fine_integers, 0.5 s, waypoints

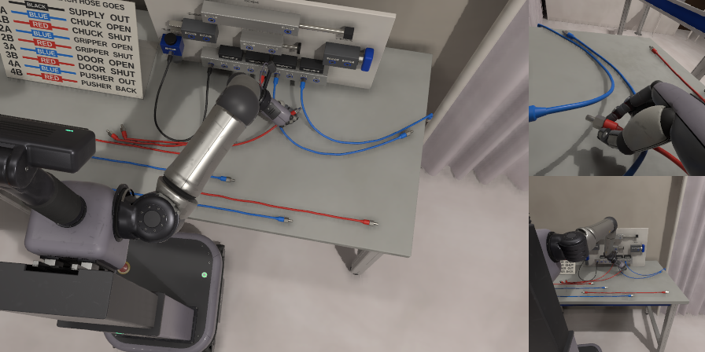R 467 -421 825, 36 -40 -84, -76 -64 -2, 4, tips 13 27 104, 14 48 105, 5 38 52, -8 36 47. Base. Camera -178 -425 2281, 30 4 -95, 9 -100 -2
46738,-42101,82472,25517,-11950,7618,366,1263,2693,10414,1397,4807,10496,542,3832,5233,-825,3569,4727,0,0,0

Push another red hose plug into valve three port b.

48608,-40207,85318,28636,-4920,9267,0,1373,3698,10131,1522,3896,10169,541,3832,5220,-820,3493,4792,-1,2,-1
